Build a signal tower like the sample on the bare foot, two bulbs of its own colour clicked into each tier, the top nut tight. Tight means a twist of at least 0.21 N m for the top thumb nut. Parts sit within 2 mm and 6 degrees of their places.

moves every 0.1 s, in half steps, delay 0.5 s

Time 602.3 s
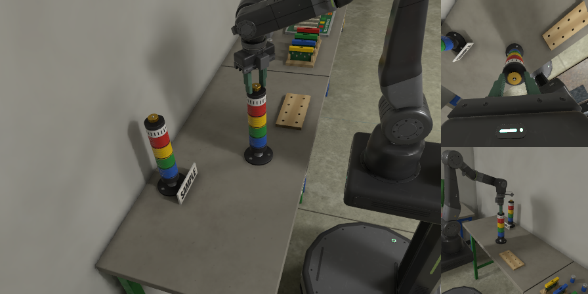C543 R508659476500600500568500573041e584557444

R503500499500398500500
R503500499499398502500
R500498500499400502500
R500498500500400500500
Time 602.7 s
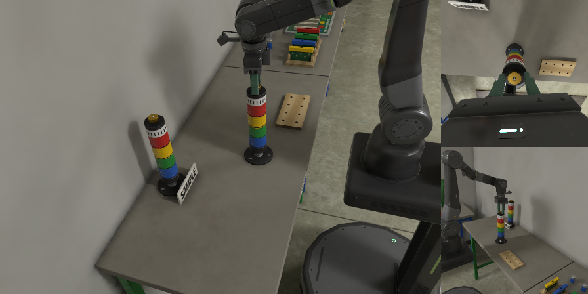C543 R509659476500600500498500600041e584557444

R501500498502398501500
R503500499502398501500
R502498501500398500500
R502498501500398500500
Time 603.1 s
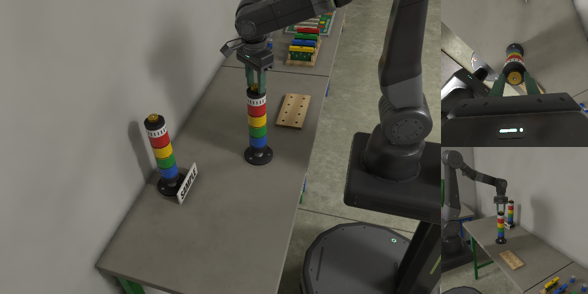C543 R509659476500600499428500569041e584557444

R502500501500400500500
R501500498500400500500
R500500500500404500500
R502500501500424500500
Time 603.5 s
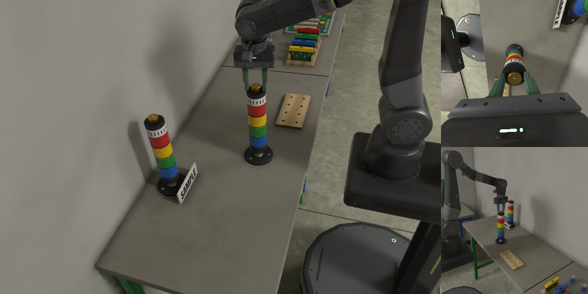C543 R509659476500600500401500488041e584557444

R502498501499452502500
R503498499499476502500
hold
R500500500
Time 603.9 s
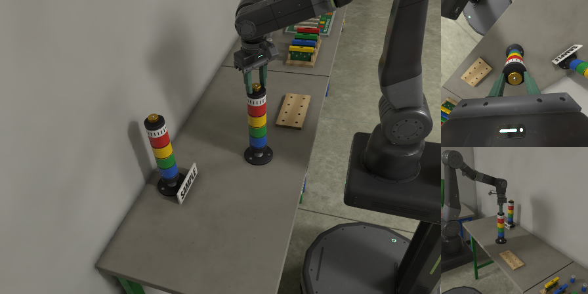C543 R509659476500600500430500429041e583557444

R500500500500500500460
hold
hold
hold
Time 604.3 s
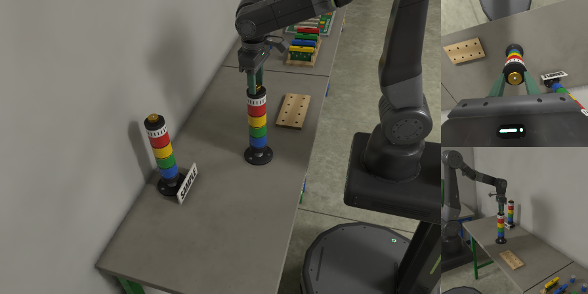C543 R509659476500600500456500410041e584557444

hold
hold
hold
hold
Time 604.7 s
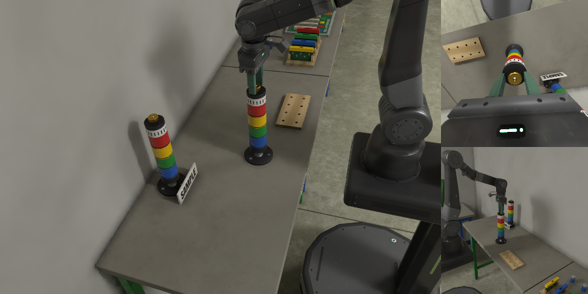C543 R509659477500600500456500410041e584557444

R502498501500518500500
R502498501500538500500
R502498501501566498500
R502498501501590498500
R502498501500598500500
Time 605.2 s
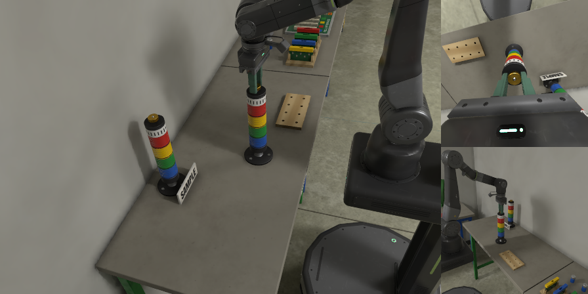C543 R509659476500600500456499410028e584557444

R502498501500600500500
R502498501500602500500
R502498501500602500500
R502498501500602500500
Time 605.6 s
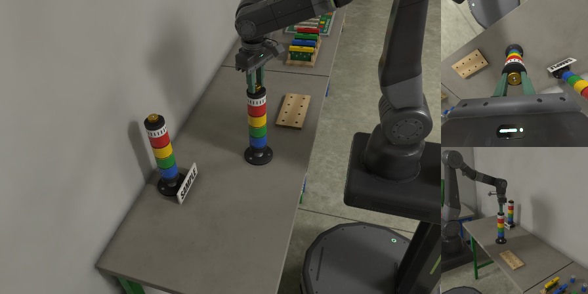C543 R509659476500600500414500449028e584557444

R502498501500602500500
R503498499500602500500
R503498499500602500500
R503498499498600499500
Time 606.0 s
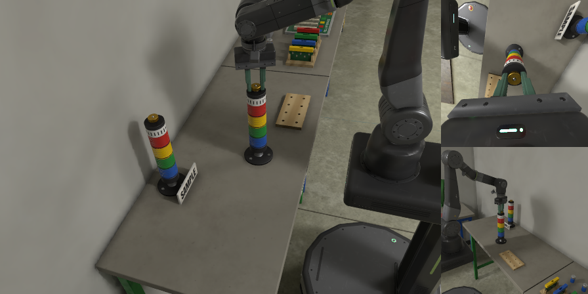C543 R509659476500600500401500515028e584557444

R503498499498600499500
R503498499498602499500
R503498499498602499500
R503498499498602499500
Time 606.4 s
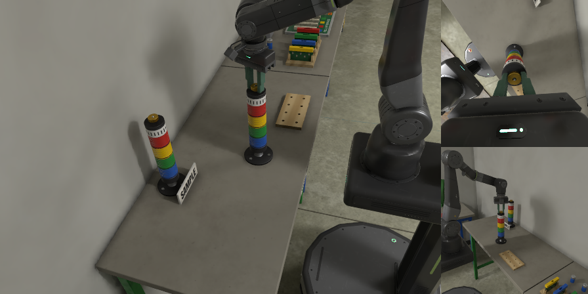C543 R508659476500600500440500580028e584557444

R503498499498602499500
R503498499498602499500
R503498499500602500500
R503498499500602500500
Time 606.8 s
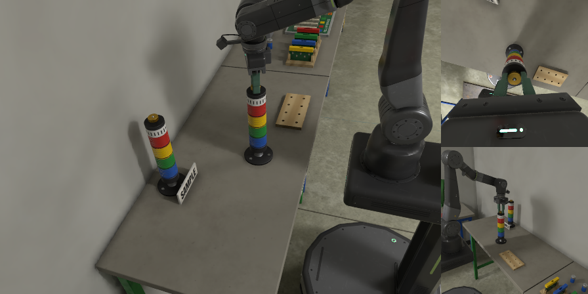C543 R508659476500600500513500599028e584557444

R503498499500602500500
R503498499500600500500
R503498499500600500500
R503498499500602500500
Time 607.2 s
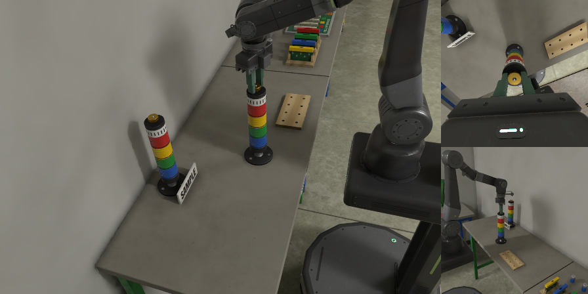C543 R508659476500600500579500561028e584557444

R503500499500602500500
R503500499500602500500
R503500499500602500500
R501500498500602500500
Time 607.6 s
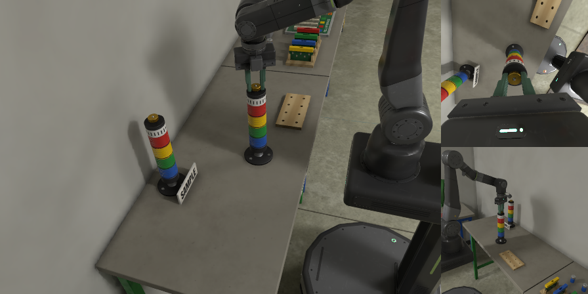C543 R508659476500600500599500488028e584557444

R501500498500598500500
R503498499500574500500
R503498499500548500500
R503498499500524500500
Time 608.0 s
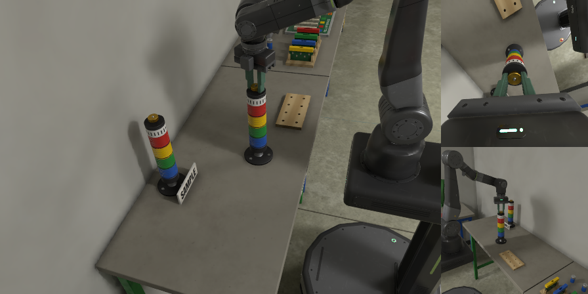C543 R508659476500600500562500421028e584557444

hold
hold
R503498499500500500515
R503498499500500500513
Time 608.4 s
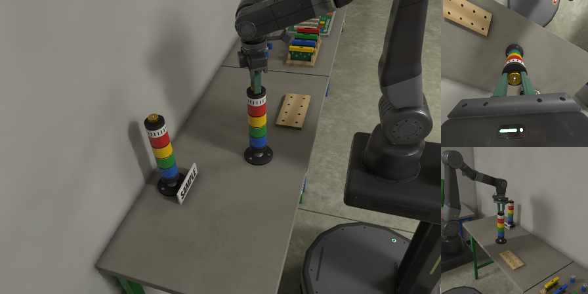C543 R509659476500600500507500400028e584557444

hold
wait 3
R500500500500498500500
R500500500500484500500
R500500500500464500500
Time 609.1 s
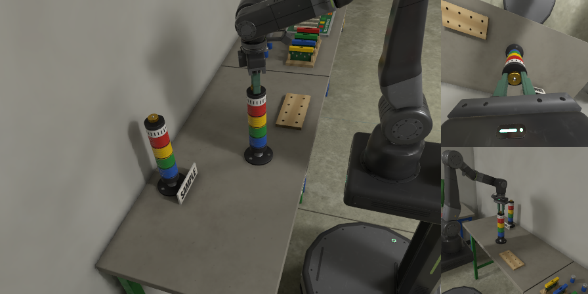C543 R509659476500600500506500400033e584557444

R502500501500436500500
R502500501500410500500
R502498501499400502500
R501498498499398502500
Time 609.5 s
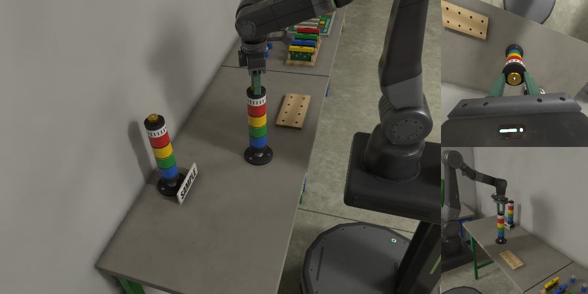C543 R509659476500600500508500400041e584557444

R501500498500398500500
R500500500500400500500
R500500500500400500500
R502500501500398500500
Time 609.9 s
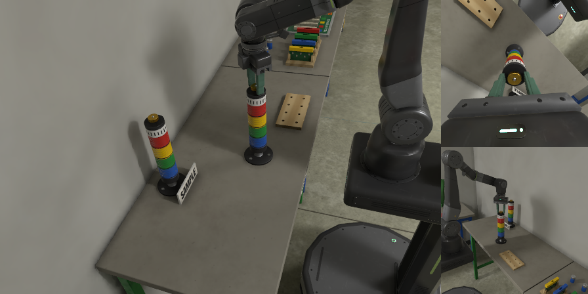C543 R509659476500600500559500419041e584557444

R503500499500398500500
R503498499500398500500
R501498498500398500500
R500498500500400500500
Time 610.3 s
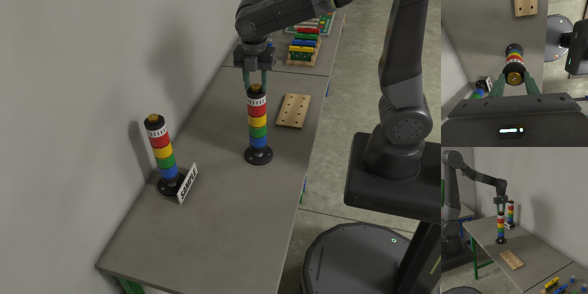C543 R508659476500600500599500484041e584557444

R502498501500400500500
R502500501500398500500
R503500499500398500500
R501500498500398500500
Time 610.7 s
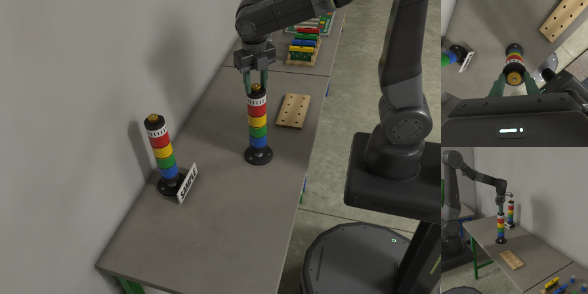C543 R509659476500600500581500558041e584557444

R501498498500398500500
R502498501500400500500
R502498501499400502500
R503500499499398502500
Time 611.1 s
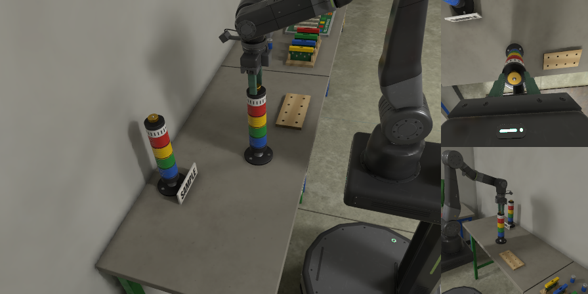C543 R509659476500600500517500599041e583557444

R503500499502398501500
R500498500502398501500
R500498500500398500500
R502500501500400500500
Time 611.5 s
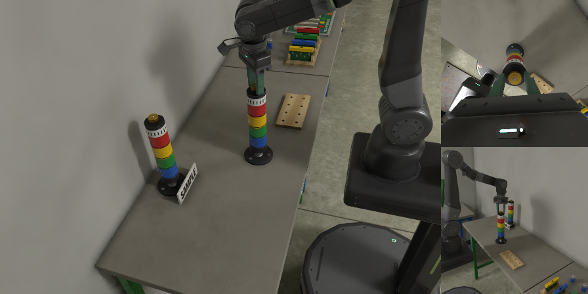C543 R509659476500600500443501582041e584557444

R502500501500400500500
R502498501500398500500
R500498500500398500500
R501500498500404500500
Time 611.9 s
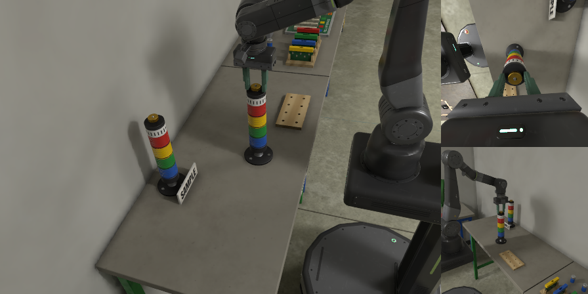C543 R509659476500600500402500518041e584557444

R501500498500426500500
R503498499499452502500
R502498501499476502500
R502500501500492500500
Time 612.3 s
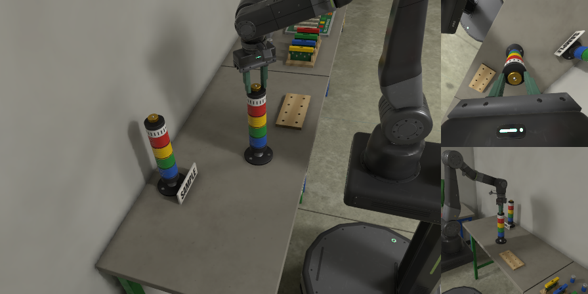C543 R509659476500600500418500443041e583557444

hold
R501498498500502500460
hold
R503498499500500500500
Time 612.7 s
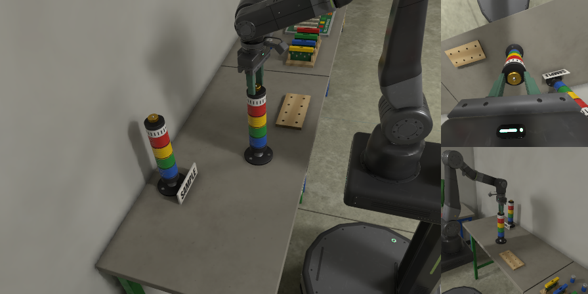C543 R509659476500600500454500411041e584557444

R502500501
hold
hold
hold
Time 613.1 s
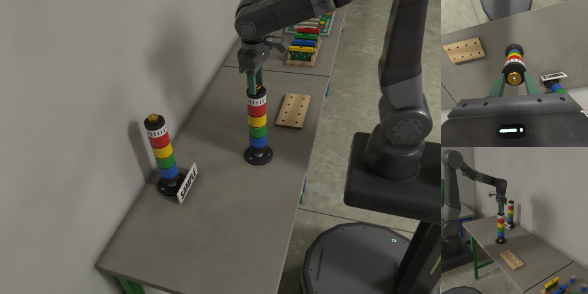C543 R509659476500600500455500411041e584557444

hold
R500500500500516500500
R502500501500538500500
R500500500500566500500
R500500500500590500500
R501502498500598500500
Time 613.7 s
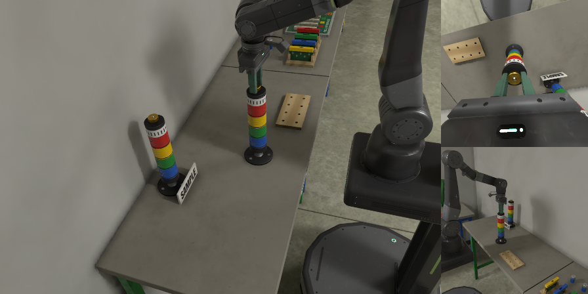C543 R509659476500600500455500411028e584557444

R501502498500600500500
R502502501500602500500
R502502501500602500500
R502502501500602500500
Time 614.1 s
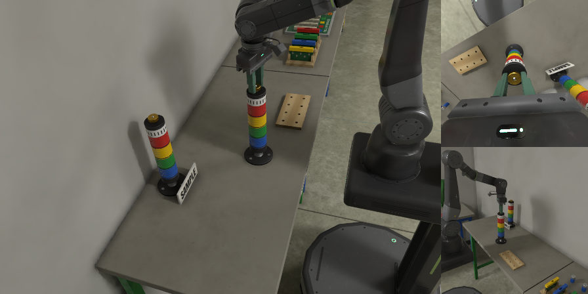C543 R509659476500600500419500441028e584557444

R502502501500602500500
R502502501500602500500
R502502501500602500500
R502502501500600500500
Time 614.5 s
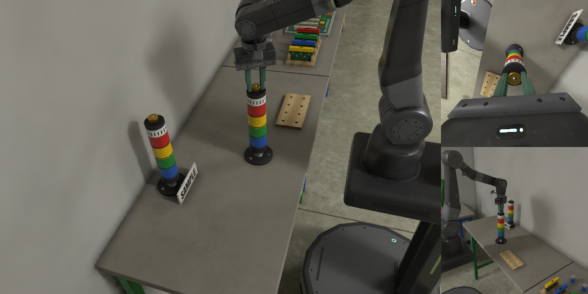C543 R509659476500600500400500505028e584557444

R502502501500600500500
R502502501500602500500
R502502501500602500500
R504502500500602500500
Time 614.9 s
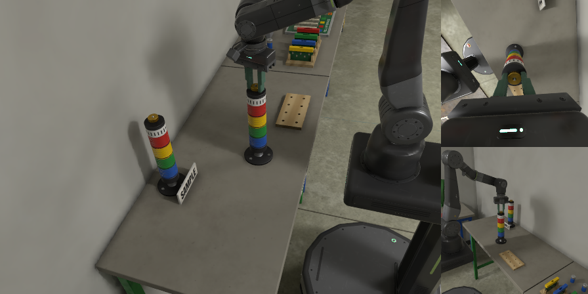C543 R508659476500600500433500574028e584557444

R504502500500602500500
R503502499500602500500
R503502499500602500500
R503502499500602500500
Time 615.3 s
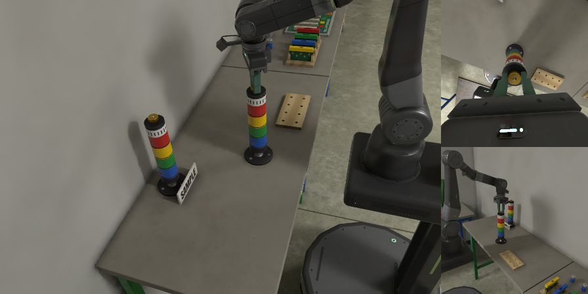C543 R508659476500600500504500600028e584557444

R503502499500600500500
R503502499500600500500
R503502499500602500500
R503502499500602500500
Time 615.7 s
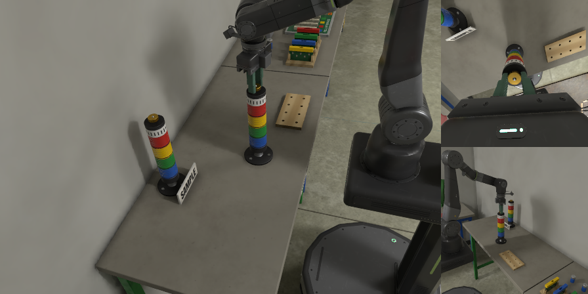C543 R508659476500600500579500561028e584557444

R503502499500602500500
R503502499500602500500
R501502498500602500500
R501502498500602500500
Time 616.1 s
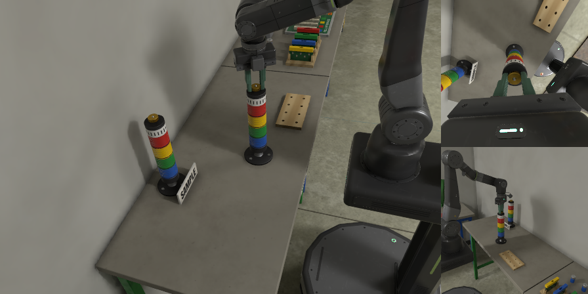C543 R508659476500600500600500497028e584557444

R503502499500598500500
R503500499499576502500
R502500501500550500500
R500500500500526500500
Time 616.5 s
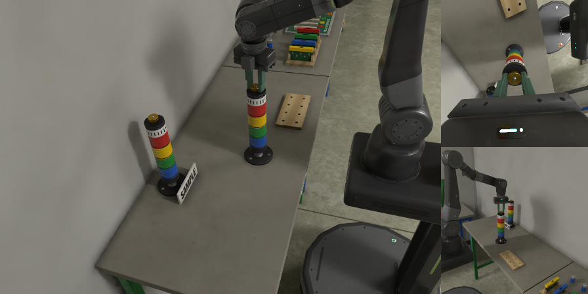C543 R508659476500600500569500428029e583557444

hold
R500500500
hold
hold
